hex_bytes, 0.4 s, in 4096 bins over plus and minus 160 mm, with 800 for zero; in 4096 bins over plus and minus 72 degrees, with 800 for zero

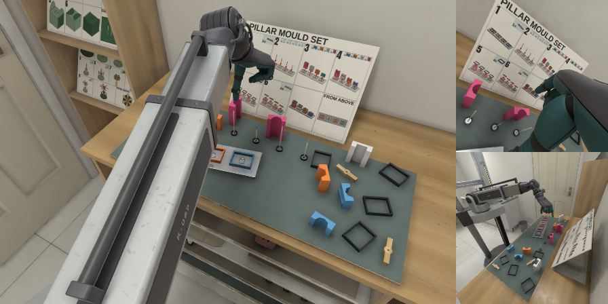R 49 472 667, 0 100 0, 70 0 71, 65, tips 15 -10 122, 16 103 119, 6 36 87, -9 32 78, -19 32 71. Base. Camera 710, -2 74 67, 100 3 0

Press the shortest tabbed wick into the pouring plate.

7EC82E86E80B8028B95218018157FF8007F3807800800800800800800800800800800800800
